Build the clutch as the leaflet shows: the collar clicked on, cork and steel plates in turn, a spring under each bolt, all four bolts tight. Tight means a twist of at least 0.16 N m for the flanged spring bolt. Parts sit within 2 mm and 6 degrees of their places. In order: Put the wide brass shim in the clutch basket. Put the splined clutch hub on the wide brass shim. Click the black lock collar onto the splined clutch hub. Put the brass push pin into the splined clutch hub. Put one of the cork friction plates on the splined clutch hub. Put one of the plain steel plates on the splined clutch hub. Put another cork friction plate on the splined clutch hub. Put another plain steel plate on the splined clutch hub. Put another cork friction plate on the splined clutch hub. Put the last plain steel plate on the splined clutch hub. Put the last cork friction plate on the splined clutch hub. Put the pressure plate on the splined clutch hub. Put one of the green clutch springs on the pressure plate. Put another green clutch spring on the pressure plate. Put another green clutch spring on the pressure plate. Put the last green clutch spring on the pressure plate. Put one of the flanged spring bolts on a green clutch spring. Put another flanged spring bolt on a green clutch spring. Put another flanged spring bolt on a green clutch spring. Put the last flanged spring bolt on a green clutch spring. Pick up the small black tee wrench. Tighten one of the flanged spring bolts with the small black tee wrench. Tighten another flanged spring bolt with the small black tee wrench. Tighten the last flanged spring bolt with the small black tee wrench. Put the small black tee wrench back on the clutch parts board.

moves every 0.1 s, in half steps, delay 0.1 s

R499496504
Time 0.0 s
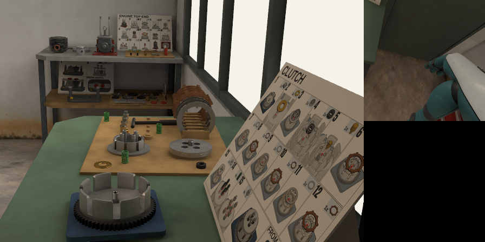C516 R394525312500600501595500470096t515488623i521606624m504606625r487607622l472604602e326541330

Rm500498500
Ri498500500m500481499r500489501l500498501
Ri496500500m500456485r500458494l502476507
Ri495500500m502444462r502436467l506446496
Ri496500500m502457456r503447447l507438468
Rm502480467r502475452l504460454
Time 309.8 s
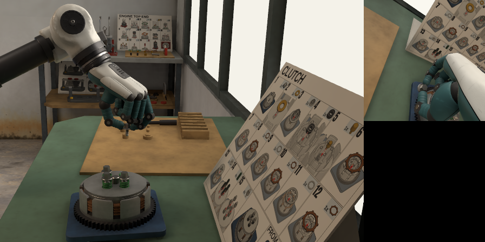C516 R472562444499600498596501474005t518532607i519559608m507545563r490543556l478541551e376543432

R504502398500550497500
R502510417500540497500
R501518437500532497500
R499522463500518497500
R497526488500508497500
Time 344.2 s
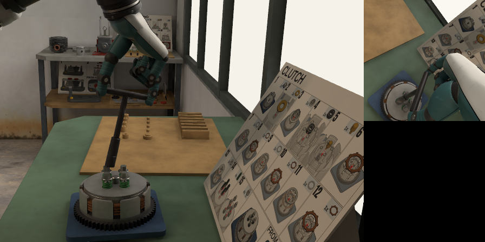C516 R475538428473596494583526549052t515501624i515590625m507545563r489543556l478542551e394509427

R499496502
hold
R497496500
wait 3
R496496502
R494496501
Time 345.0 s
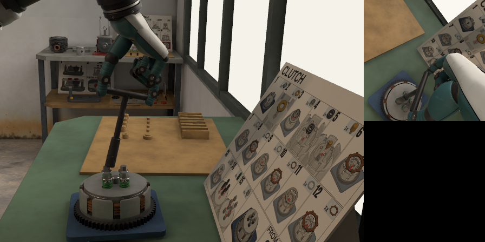C516 R475538428473596494583526549052t515501624i515590625m507545563r489543556l478542551e394509427

R493496499
R491496498
R488496498
R491496498
R493496499501500498500t501518498i501485498
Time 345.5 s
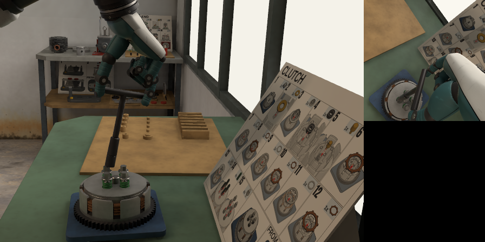C516 R473538427473596494583526549032t515514625i515576626m507545563r489543556l478542551e393510426

R493496499502500497500t501516497i501486497
R499496502500500500500t499501500i499496500m500498512r501497510l501497508
Rt499499501i499500501
Rt499498502i499502502l501498507
Ri500497501
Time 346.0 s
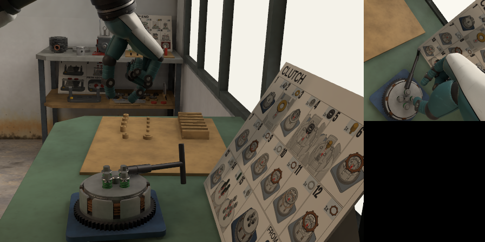C516 R473538427473596495583526549017t515523624i515567625m507543573r490540565l479539558e393510426

Rt500505500i500496500
Rt500506500i500494500
Ri501494500
Rt500505500
Rt500504500i501494500
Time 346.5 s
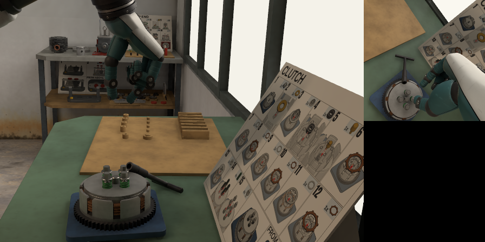C516 R473538427473596495583526549007t515530624i516560626m507543575r490540566l479539559e393510426

Rt499504500i500494500
Rt499504500i500494500
Rt500505500i501494499
Rt500505500
R499500504499506502500t500490500i498514500
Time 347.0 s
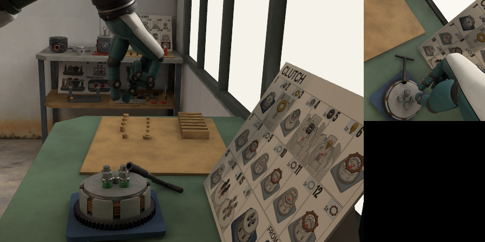C516 R473538427473596495583526549000t515536624i517552626m507543575r490540566l479539559e393510426

R504506508499514502500t500477500i498529500
R510516513497526500500t500466500i498539500
R516524518494538498500t500465499i499537499
R520528526494544495500t500476499i500524499
R525530533493550489500
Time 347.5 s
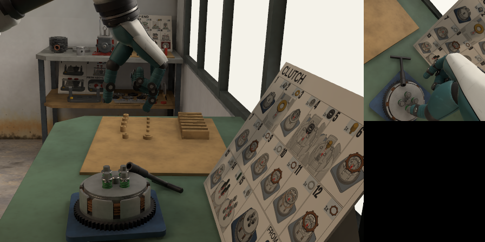C516 R476542429473596498592527529053t515501625i514594626m507543575r490540566l479539559e392511432

R527530537491552485500
R529528538490552484500
R527526540488552486500
R524526540490554487500
R523524541492554488500
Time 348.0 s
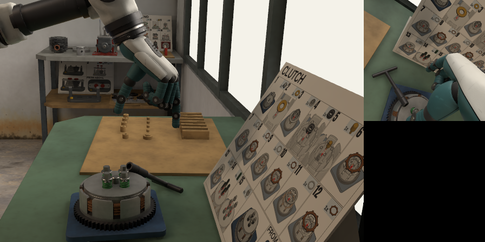C516 R484551439483599501597517483063t515494624i515601625m507543575r490540566l479539559e390513446

R520522542493554489500
R519518541494550488500
R516514541494544485500
R512506540494534485500
R510502536496522486500
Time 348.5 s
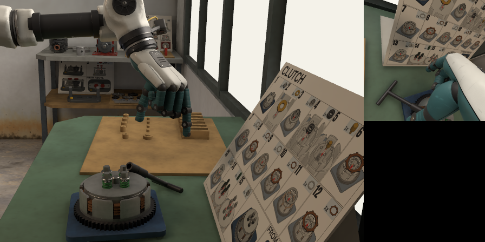C516 R490556449494600501582505443063t515494624i515601625m507543575r490540566l479539559e392508457

R507498526499512489500
hold
R498496503
hold
hold
